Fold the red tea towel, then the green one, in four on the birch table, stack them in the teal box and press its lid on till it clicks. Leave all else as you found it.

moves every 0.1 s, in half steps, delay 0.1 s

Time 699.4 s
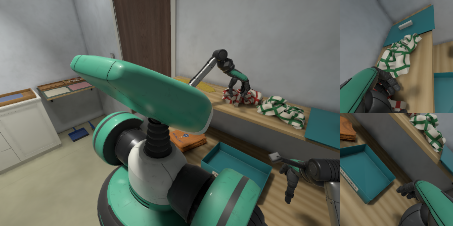C530 R600621332500600499545501589096t515488623i521606624m504606625r487607622l472604602e582634253 L587581432505600499401505512038t515480625i521427625m504427625r488426622l472424609e501589418

L520534522e496498504
L522542528
L524546528
L520546522502500500500
L514542516
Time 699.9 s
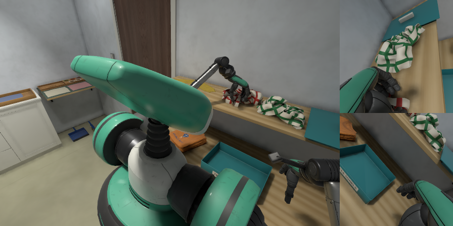C530 R600621333500600499545501589096t515488623i521606624m504606625r487607622l472604602e582634254 L593592438505600499401505513038t515480625i521427625m504427625r488426622l472424609e502590417

L506536510
L502528504
L500520500
L500516500
hold
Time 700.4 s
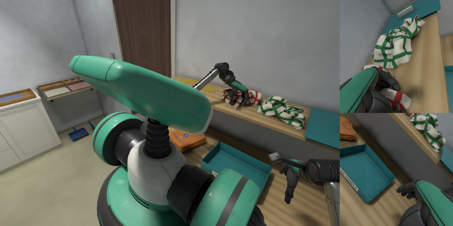C530 R599621332500600500545501589096t515488623i521606624m504606625r487607622l472604602e582634254 L593597439505600500401505513037t514479624i521427625m504427625r488426622l472424609e502593417

hold
Lt501501500r500501500l500501500
Lt501496500i500504500m500504500r500505500l500506500
L502516502
Li500504500m500504500r500505500l500505500
Li500504500m500504500r500505500l500505500
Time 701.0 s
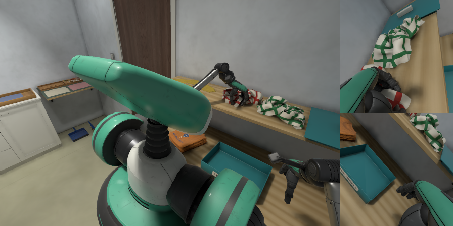C530 R599621332500600500545501589096t515488623i521606624m504606625r487607622l472604602e582634254 L593597439505600500401505513032t514478624i521431625m504430625r488431622l472430609e502593417

Lt501496500i500504500m500504500r500505500l500505500
Li500504500m500504500r500505500l500505500
Li500504500m500504500r500505500l500505500
Lt501495500i500504500m500504500r500505500l500505500
Li500504500m500504500r500505500l500505500
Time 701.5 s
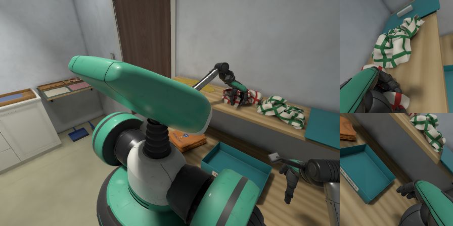C530 R599621332500600500545501589096t515488623i521606624m504606625r487607622l472604602e582634254 L593597439505600500401504513026t514477624i521437625m504437625r488439622l472437609e502593417

Lt501494500i500505500m500504500r500505500l500505500
Lt501494500i500505500m500504500r500506500l500505500
Lt501493500i500505500m500504500r500506500l501505500
Lt501492500i500505500m500505500r500506500l501505500
Lt501491500i500505500m500505500r500506500l500505500
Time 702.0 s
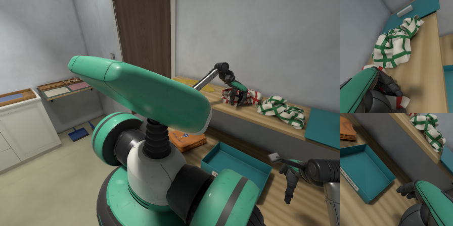C530 R599621332500600500545501589096t515488623i521606624m504606625r487607622l472604602e582634254 L593597439504600500401504513018t514476625i521444625m504443625r487447622l473445609e502593417

Lt501490499i500505500m500505500r500506499l500505500
Lt501488499i500505500m500505500l500505500
Lt501487499i500506499m500505500
Lm500505500r500501500
Lt501486499m500504500
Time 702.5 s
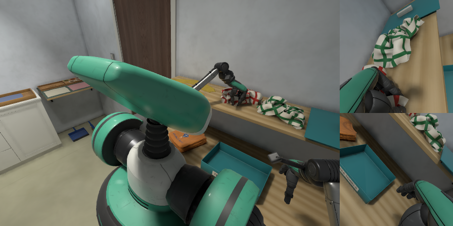C530 R599621332500600500545501589096t515488623i521606624m504606625r487607622l472604602e582634254 L593597439504600500401504513006t514472626i521452625m504451625r487453621l472451609e502592417

Lt501485498
Lt501485498
Lt501485498
Lt501487498
Lt502485496i500503499m500502499
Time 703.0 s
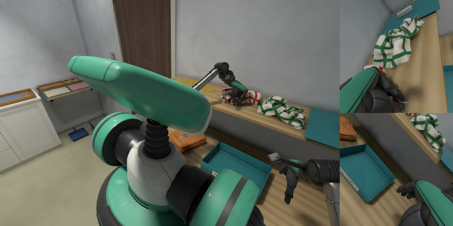C530 R599621332500600500545501589096t515488623i521606624m504606625r487607622l472604602e582634254 L593597439505600500401505513000t513465627i521452625m504453626r487453622l472452609e502593417

Lt503474490i499510496m500506497
Lt505464483i498516492m501509495
Lt505462482i497517492m501509495
hold
hold
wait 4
